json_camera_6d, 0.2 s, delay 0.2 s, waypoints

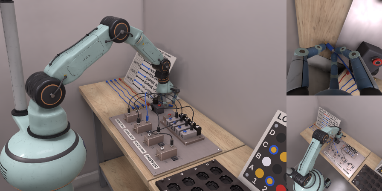R 134 45 1577, 17 81 56, -95 29 -13, 21, tips 0 -34 147, 9 5 147, -10 6 147. Camera 755, -2 -90 -44
{"arm": {"position": [0.134, 0.045, 1.577], "rotation": [0.265, 0.511, -0.818, -0.948, 0.292, -0.125], "gripper": 0.021, "thumb": [0.000, -0.034, 0.147], "index": [0.009, 0.005, 0.147], "middle": [-0.010, 0.006, 0.147]}}

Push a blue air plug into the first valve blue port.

{"arm": {"position": [0.134, 0.043, 1.576], "rotation": [0.265, 0.511, -0.818, -0.948, 0.292, -0.125], "gripper": 0.020, "thumb": [0.000, -0.034, 0.146], "index": [0.009, 0.005, 0.146], "middle": [-0.009, 0.005, 0.147]}}
